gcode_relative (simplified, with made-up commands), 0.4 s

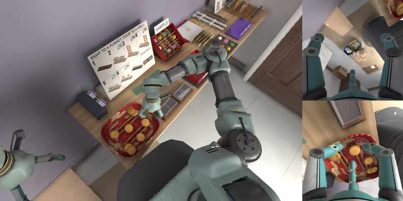R 406 -186 90, 0 -1 -100, -73 69 0, 58, tips 0 -37 147, 32 18 147, -32 19 147. L 379 304 294, 0 0 -100, 0 -100 0, 142, tips 0 82 147, 71 -41 147, -71 -41 147. Base. Camera 109 100 873, 38 -37 -85, -63 -77 5

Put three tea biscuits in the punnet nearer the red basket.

T1 G91 G1 X-0.7 Y19.1 Z-20.6 A-0.3 B0.1 C-2.8 S58.3
T2 G91 G1 X0.0 Y0.4 Z-0.1
